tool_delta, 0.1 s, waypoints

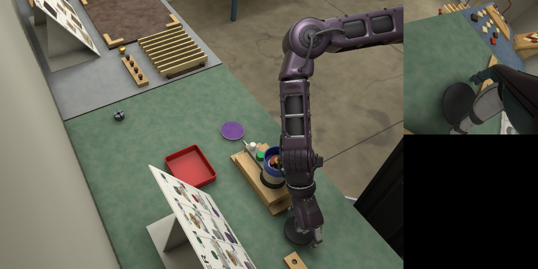R 255 817 365, -10 99 1, 46 5 -89, 81, tips 13 -10 103, 20 86 105, 5 89 105, -8 34 52, -18 33 48. Base. Camera 861, 0 78 63, 100 0 0

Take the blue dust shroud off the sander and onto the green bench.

R496497443500502515500t499501500i500503499m500501500r500500501l500500500 B500501500
